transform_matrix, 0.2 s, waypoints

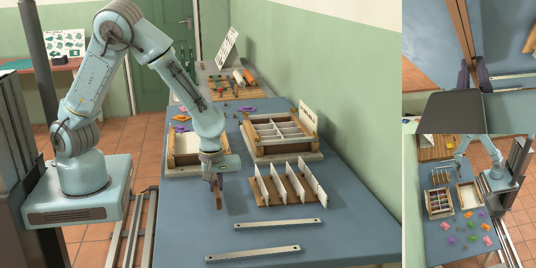R 460 -148 59, 1 0 -100, 100 2 1, 13. Base. Camera 409 -1046 603, 3 92 -39, 100 -6 -7
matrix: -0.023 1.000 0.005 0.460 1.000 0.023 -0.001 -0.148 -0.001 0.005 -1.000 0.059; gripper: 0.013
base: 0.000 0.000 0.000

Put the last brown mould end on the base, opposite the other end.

matrix: 0.029 1.000 -0.003 0.458 1.000 -0.029 0.001 -0.132 0.001 -0.003 -1.000 0.081; gripper: 0.000
